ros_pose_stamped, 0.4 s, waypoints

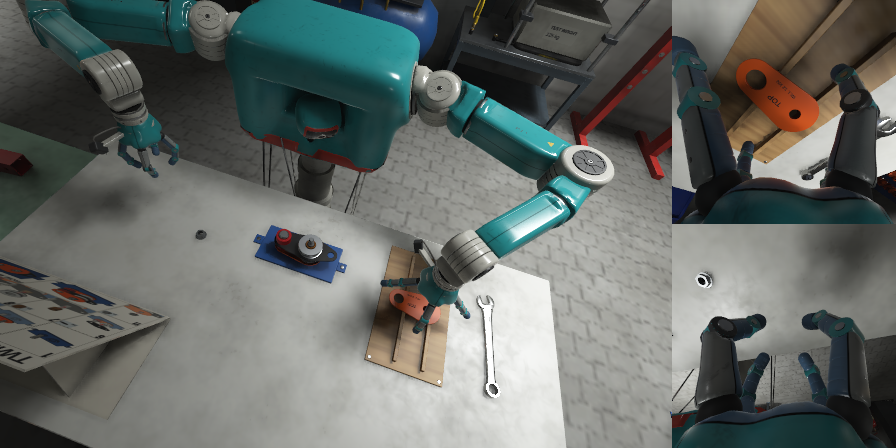R 330 -301 134, 0 0 -100, -85 -53 0, 55, tips 0 -34 123, 34 0 123, 0 35 123, -34 0 123. L 411 384 58, 0 0 -100, -100 5 0, 122, tips 0 67 124, 95 0 110, 0 -68 124, -96 0 109. Base. Camera 731 187 703, -57 -6 -82, -29 95 13
right_pose: {position: {x: 0.3300, y: -0.3012, z: 0.1337}, orientation: {x: 0.874, y: -0.487, z: 0.000, w: 0.002}}
right_gripper: {position: 0.0553}
right_thumb: {thumb_x: 0.0000, thumb_y: -0.0342, thumb_z: 0.1230}
right_index: {index_x: 0.0343, index_y: 0.0000, index_z: 0.1229}
right_middle: {middle_x: 0.0000, middle_y: 0.0345, middle_z: 0.1231}
right_ring: {ring_x: -0.0343, ring_y: 0.0000, ring_z: 0.1229}
left_pose: {position: {x: 0.4107, y: 0.3837, z: 0.0581}, orientation: {x: 0.688, y: -0.726, z: 0.000, w: 0.002}}
left_gripper: {position: 0.1216}
left_thumb: {thumb_x: 0.0000, thumb_y: 0.0675, thumb_z: 0.1239}
left_index: {index_x: 0.0950, index_y: 0.0000, index_z: 0.1097}
left_middle: {middle_x: 0.0000, middle_y: -0.0676, middle_z: 0.1244}
left_ring: {ring_x: -0.0962, ring_y: 0.0000, ring_z: 0.1086}
base: {forward: 0.0000, left: 0.0000, turn_left: 0.000}

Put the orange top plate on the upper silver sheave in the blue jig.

right_pose: {position: {x: 0.3299, y: -0.3011, z: 0.1338}, orientation: {x: 0.873, y: -0.487, z: -0.001, w: 0.002}}
right_gripper: {position: 0.0556}
right_thumb: {thumb_x: 0.0000, thumb_y: -0.0340, thumb_z: 0.1230}
right_index: {index_x: 0.0344, index_y: 0.0000, index_z: 0.1229}
right_middle: {middle_x: 0.0000, middle_y: 0.0337, middle_z: 0.1234}
right_ring: {ring_x: -0.0337, ring_y: 0.0000, ring_z: 0.1227}
left_pose: {position: {x: 0.4108, y: 0.3836, z: 0.0308}, orientation: {x: 0.685, y: -0.729, z: -0.001, w: 0.002}}
left_gripper: {position: 0.0940}
left_thumb: {thumb_x: 0.0000, thumb_y: 0.0548, thumb_z: 0.1234}
left_index: {index_x: 0.0959, index_y: 0.0000, index_z: 0.1091}
left_middle: {middle_x: 0.0000, middle_y: -0.0505, middle_z: 0.1233}
left_ring: {ring_x: -0.0957, ring_y: 0.0000, ring_z: 0.1081}
